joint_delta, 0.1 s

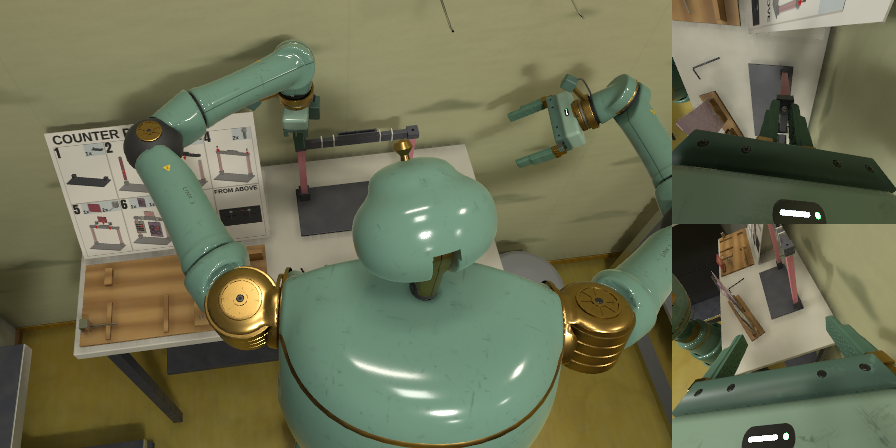R joints 77 50 -70 70 -78 94 70, 543 -237 230, -4 82 -57, 100 5 0, 110. L joints 104 40 -98 92 130 -106 -4, 518 216 230, 0 0 -100, 100 3 0, 14. Torso joints 356. Base. Camera -277 90 1232, 51 3 -86, 6 -100 0

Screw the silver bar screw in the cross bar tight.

L500499500498501499499486 B500500500
